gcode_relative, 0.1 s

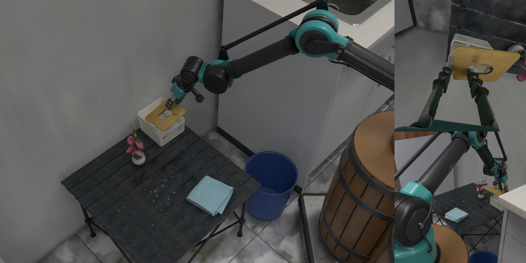R 555 802 596, 23 31 -92, -72 69 6, 37. Camera -718 691 1897, 65 1 -76, 1 -100 0

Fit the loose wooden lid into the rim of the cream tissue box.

G91 G1 X15.1 Y8.2 Z-1.9 A0.1 B0.4 C-1.4 S27.8
